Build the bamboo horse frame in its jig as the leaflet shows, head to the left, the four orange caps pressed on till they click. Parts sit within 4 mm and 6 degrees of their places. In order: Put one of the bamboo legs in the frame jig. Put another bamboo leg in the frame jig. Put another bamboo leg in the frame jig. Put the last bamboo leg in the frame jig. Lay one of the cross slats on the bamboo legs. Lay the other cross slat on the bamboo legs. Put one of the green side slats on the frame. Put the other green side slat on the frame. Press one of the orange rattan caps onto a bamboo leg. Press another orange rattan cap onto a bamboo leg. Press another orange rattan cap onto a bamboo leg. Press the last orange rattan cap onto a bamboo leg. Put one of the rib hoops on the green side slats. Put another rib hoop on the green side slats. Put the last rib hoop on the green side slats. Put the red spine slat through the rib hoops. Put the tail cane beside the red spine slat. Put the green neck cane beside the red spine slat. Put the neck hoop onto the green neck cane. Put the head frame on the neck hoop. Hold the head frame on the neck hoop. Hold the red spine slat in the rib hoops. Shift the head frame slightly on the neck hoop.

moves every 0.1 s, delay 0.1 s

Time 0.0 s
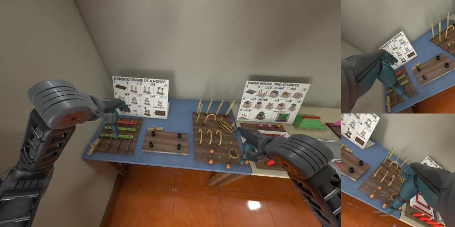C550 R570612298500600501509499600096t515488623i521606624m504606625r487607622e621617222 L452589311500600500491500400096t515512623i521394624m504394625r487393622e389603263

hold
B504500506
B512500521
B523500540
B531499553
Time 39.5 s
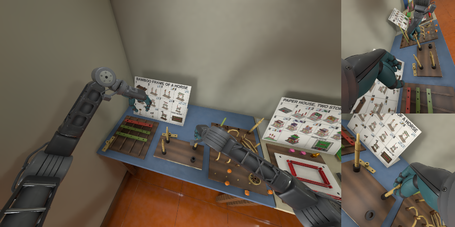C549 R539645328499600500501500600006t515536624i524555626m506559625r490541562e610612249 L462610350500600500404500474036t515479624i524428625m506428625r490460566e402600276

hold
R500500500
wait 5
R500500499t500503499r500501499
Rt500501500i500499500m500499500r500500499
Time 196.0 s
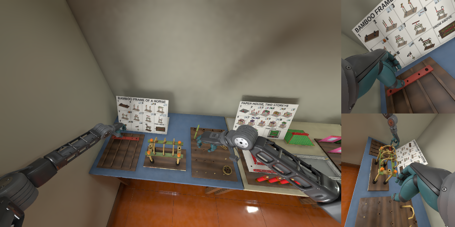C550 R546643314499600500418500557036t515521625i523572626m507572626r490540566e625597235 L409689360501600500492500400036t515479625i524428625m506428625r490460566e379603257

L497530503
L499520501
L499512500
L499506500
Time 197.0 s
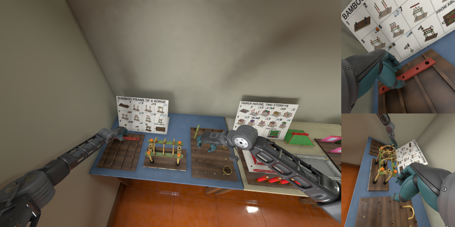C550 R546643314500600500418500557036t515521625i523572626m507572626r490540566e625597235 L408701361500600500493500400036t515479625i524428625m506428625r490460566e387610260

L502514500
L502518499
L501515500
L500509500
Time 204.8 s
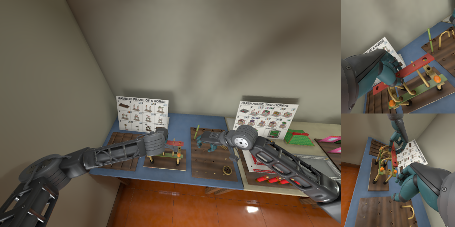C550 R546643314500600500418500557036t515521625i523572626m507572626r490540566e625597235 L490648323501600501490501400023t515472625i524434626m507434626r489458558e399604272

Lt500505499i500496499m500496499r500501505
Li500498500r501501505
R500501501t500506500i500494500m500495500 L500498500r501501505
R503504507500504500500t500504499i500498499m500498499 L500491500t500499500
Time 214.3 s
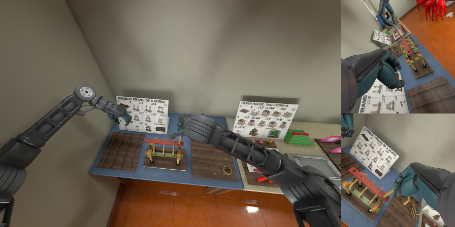C550 R514619322496600500491499600001t515537624i524553626m506554626r490541561e598597262 L433628342500600500400500500034t515478624i524428626m507428625r490460566e378588263

R499500500501498497500
R500500500
hold
R500500500501500500500
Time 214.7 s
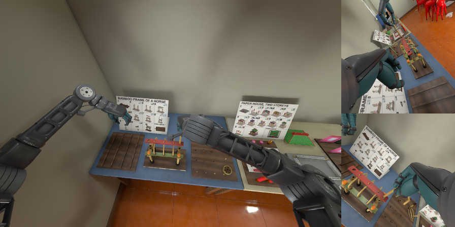C550 R513619322499600502489498599001t515537624i524553626m506554626r490541561e597596263 L433628342500600500400500500034t515478624i524428626m507428625r490460566e378588263

hold
hold
hold
R500500499500499499500
R500502499500498498500
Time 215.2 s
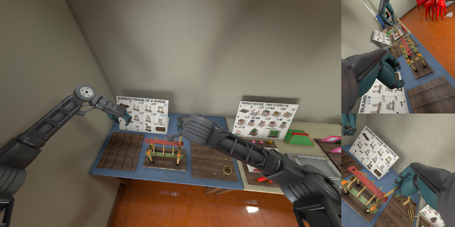C550 R513619322499600502489497599001t515537624i524553626m506554626r490541561e597596263 L433628342500600500400500500034t515478624i524428626m507428625r490460566e378588263

R499503499500498498500
R499504500
R500504500
R500504500
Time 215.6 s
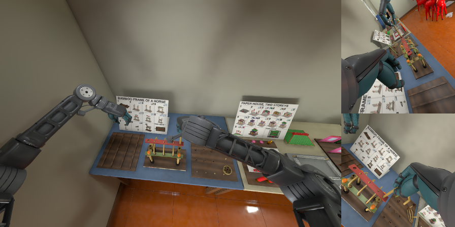C550 R513620322501600502486498599001t515537624i524553626m506554626r490541561e597596263 L433628342500600500400500500034t515478624i524428626m507428625r490460566e378588263

R500504500
R500505500
R500505500
R500506500
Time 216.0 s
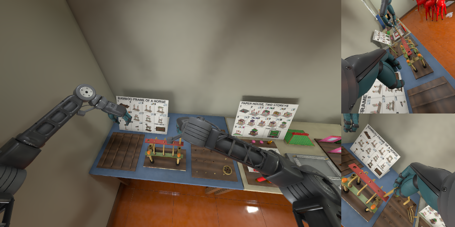C550 R513622322501600502486498599001t515537624i524553626m506554626r490541561e597597262 L433628342500600500400500500034t515478624i524428626m507428625r490460566e378588263

R500506500
R500506500
R500505500
R500506500
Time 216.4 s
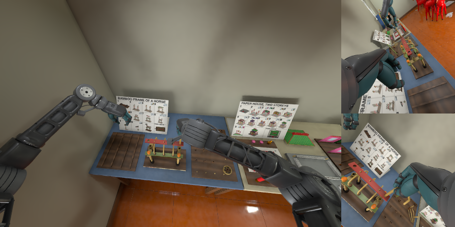C550 R513624322501600502486498599001t515537624i524553626m506554626r490541561e597598262 L433628342500600500400500500034t515478624i524428626m507428625r490460566e378588263

R500506500
R500506500
R500506500
R500506500
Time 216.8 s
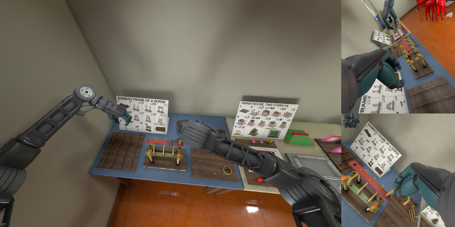C550 R513626322501600502486498599001t515537624i524553626m506554626r490541561e597599262 L433628342500600500400500500034t515478624i524428626m507428625r490460566e378588263

R500506500
R500505500
R500506500
R500506500
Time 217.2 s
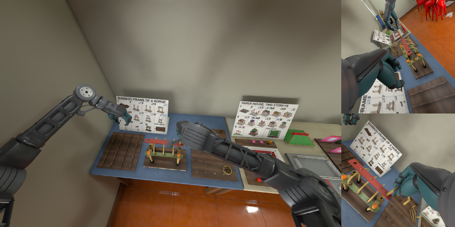C550 R513629322501600502487498599001t515537624i524553626m506554626r490541561e598600261 L433628342500600500400500500034t515478624i524428626m507428625r490460566e378588263

R500506500
R500506500
R500506500
R500506500
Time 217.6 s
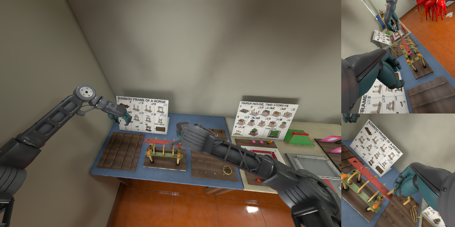C550 R513631322501600502486498599001t515537624i524553626m506554626r490541561e598602260 L433628342500600500400500500034t515478624i524428626m507428625r490460566e378588263

R500506500
R500506500
R500506500
R500505500
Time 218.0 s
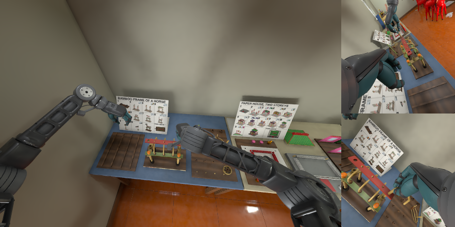C550 R513634322501600502486498599001t515537624i524553626m506554626r490541561e598602260 L433628342500600500400500500034t515478624i524428626m507428625r490460566e378588263

R500505500
hold
R500502500
hold
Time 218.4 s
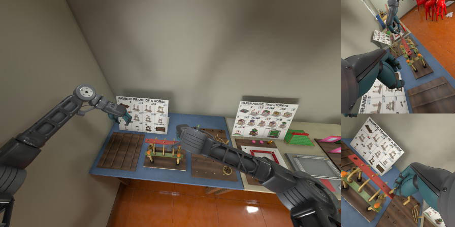C550 R513635322501600502486498599001t515537624i524553626m506554626r490541561e598603260 L433628342500600500400500500034t515478624i524428626m507428625r490460566e378588263

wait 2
R500501501
R501502501
R501504500
R500505500
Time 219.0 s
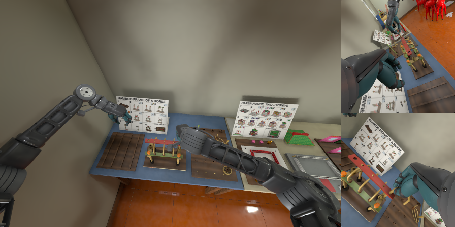C550 R513636322501600502486498599001t515537624i524553626m506554626r490541561e598603259 L433628342500600500400500500034t515478624i524428626m507428625r490460566e378588263

R500505500
R500504500
R500504500
R500505500e502498500
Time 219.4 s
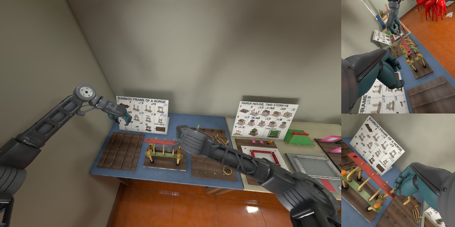C550 R514638322501600502486498599001t515537624i524553626m506554626r490541561e598604259 L433628342500600500400500500034t515478624i524428626m507428625r490460566e378588263

R500505500
R501505501
R501505501
R501506501
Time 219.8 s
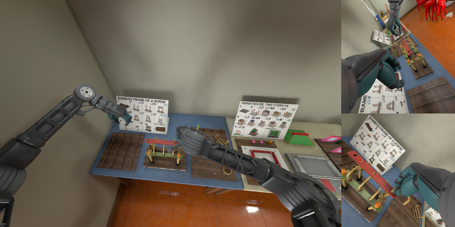C550 R512639321501600502487498599001t515537624i524553626m506554626r490541561e597603257 L432627340500600500400500500034t515478624i524428626m507428625r490460566e377587261

R501506500
R501506500
R500505500
R500504500
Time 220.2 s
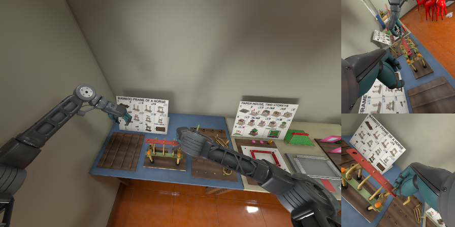C550 R513641321501600502487498599001t515537624i524553626m506554626r490541561e597604256 L432627340500600500400500500034t515478624i524428626m507428625r490460566e377587261

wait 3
Rt500503499
Rt500502499i500499499
Rt500501500i500499500m500499500
R500500500t500499500i500501500m500501500
Rt500497500i500503500m500504500
Rt500495500i500505500m500506500
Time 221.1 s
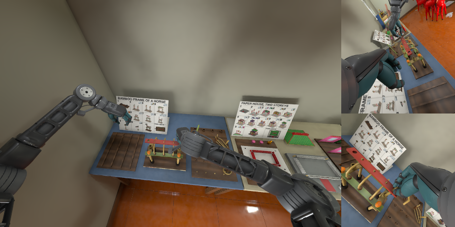C550 R514643323501600502487498599002t515536625i524554626m506554626r490541561e598605258 L433628342500600500400500500034t515478624i524428626m507428625r490460566e378588263

Rt500489500i501511500m500514500r500499502
Rt500493500i500511500m500511500r500499503
Rm500506500r500499504
Ri499503500
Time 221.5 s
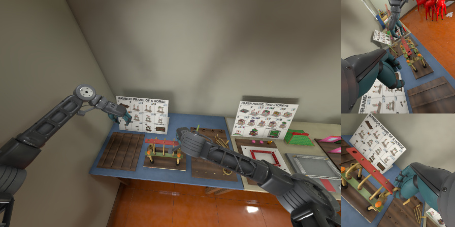C550 R513642321501600502487498599021t514528624i524563625m506566626r490541563e597604256 L432627340500600500400500500034t515478624i524428626m507428625r490460566e377587261

hold
R500498500r500500501
R500491500
R501480501
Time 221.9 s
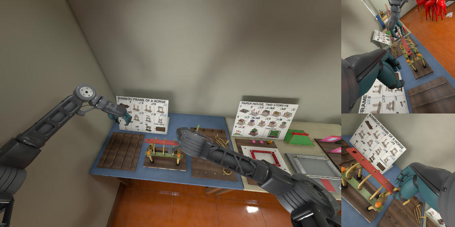C550 R513642321501600502487498599024t515527624i523566625m506566626r490540566e597604256 L432627340500600500400500500034t515478624i524428626m507428625r490460566e377587261

R504467505
R511462511
R523478524
R533501536499500501500
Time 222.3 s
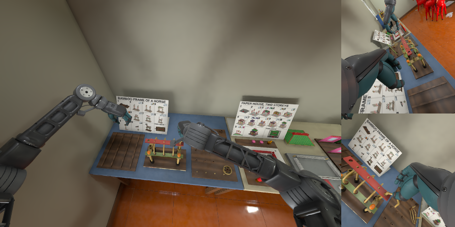C550 R517630326501600503486497599024t515527624i523566625m506566626r490540566e599601260 L433628342500600500400500500034t515478624i524428626m507428625r490460566e378588263

R538517541e512497493
R539522542499499501500
R539522542
R539523542499499500500
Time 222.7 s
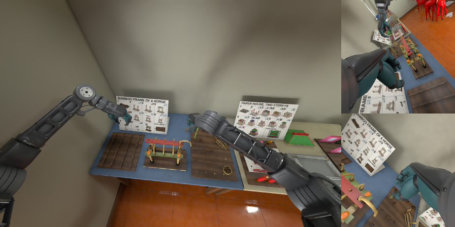C550 R532636342500600501486499599024t515527624i523566625m506566626r490540566e603599258 L433628342500600500400500500034t515478624i524428626m507428625r490460566e378588263

R538524541
R535525538500499501500
R526528528
R515528517
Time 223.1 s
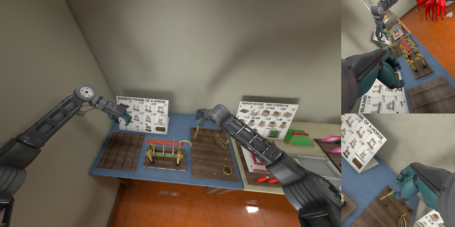C550 R547646358499600500485500599024t515527624i523566625m506566626r490540566e602600258 L433628342500600500400500500034t515478624i524428626m507428625r490460566e378588263

R505523507
R501514502
R500507500
hold
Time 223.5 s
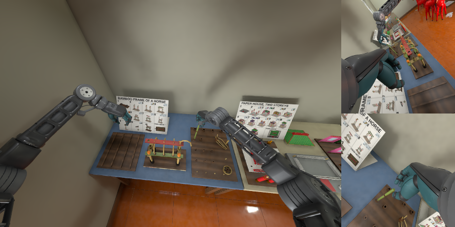C550 R550654361499600500485499599024t514527624i523566625m506566626r490540566e599603258 L433628342500600500400500500034t515478624i524428626m507428625r490460566e378588263

hold
hold
R499507500
R499514500e497502502
R498522499499500500500
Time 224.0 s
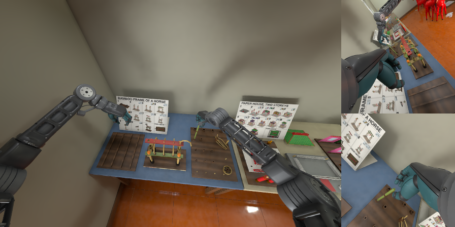C550 R550655361499600501485499599024t514527624i523566625m506566626r490540566e599604258 L433628342500600500400500500034t515478624i524428626m507428625r490460566e378588263

R498524500
R499527500
R499526500
R500521500
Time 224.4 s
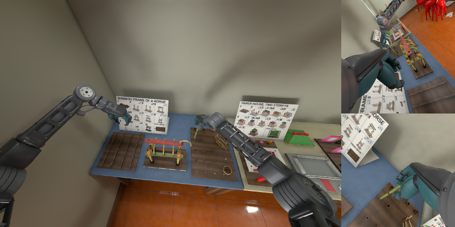C550 R549664361499600500485500599024t514527624i523566625m506566626r490540566e597606258 L433628342500600500400500500034t515478624i524428626m507428625r490460566e378588263

R500515499
R500507500
R500503500
hold
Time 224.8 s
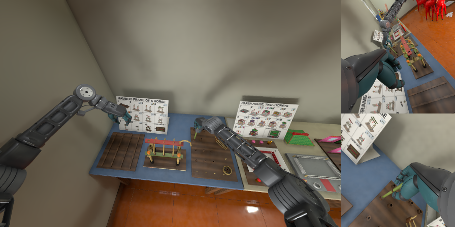C550 R549671361499600500485500599024t514527624i523566625m506566626r490540566e595609258 L433628342500600500400500500034t515478624i524428626m507428625r490460566e378588263

Rt501505500i500495500m500494500
hold
Rt500505500i500495500
Rt500504500i500495500m500494500
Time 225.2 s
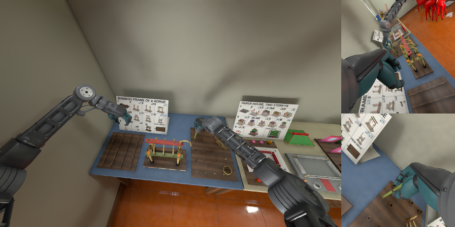C550 R549671361499600500485500599015t515531624i523562625m506561626r490540566e595609258 L433628342500600500400500500034t515478624i524428626m507428625r490460566e378588263

Rt500504500i500495500m500494500
Rt500504500i500495500m500494500
Rt500504500i500494500m500494500
Rt500504500i500494500m500495500
